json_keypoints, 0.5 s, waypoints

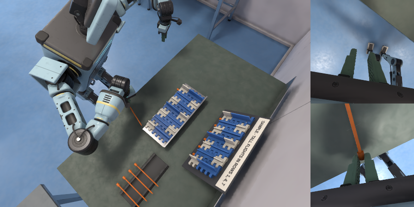R 344 -157 55, 1 -1 -100, -60 -80 0, 11. L 394 330 131, 0 0 -100, 0 -100 0, 24. Base. Camera 661 -504 962, -16 40 -90, 93 36 -1
{"right": {"points": [343.2, -155.7, 175.4, 353.1, -144.6, 55.4, 334.7, -169.3, 55.5]}, "left": {"points": [394.0, 330.5, 251.2, 393.9, 308.0, 131.3, 393.8, 351.9, 131.1]}, "base": [0.0, 0.0, 0.000]}

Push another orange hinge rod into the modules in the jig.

{"right": {"points": [410.5, 29.6, 175.4, 414.4, 38.6, 55.4, 407.1, 20.0, 55.4]}, "left": {"points": [393.9, 330.6, 251.8, 393.9, 308.0, 131.9, 393.9, 351.9, 131.7]}, "base": [-0.1, 0.0, 0.000]}
